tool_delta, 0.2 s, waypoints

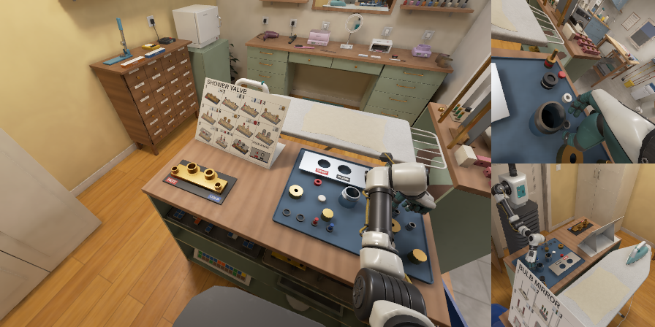R 521 592 365, 0 100 0, 99 0 16, 35, tips 15 22 125, 24 72 125, 7 72 125, -10 40 66, -22 39 60. Base. Head 20 45. Camera 649, 0 72 70, 100 1 0

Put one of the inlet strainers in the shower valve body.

R499500521500500500499t500501499i500500500m500499500r500500500l501500500 B500500500
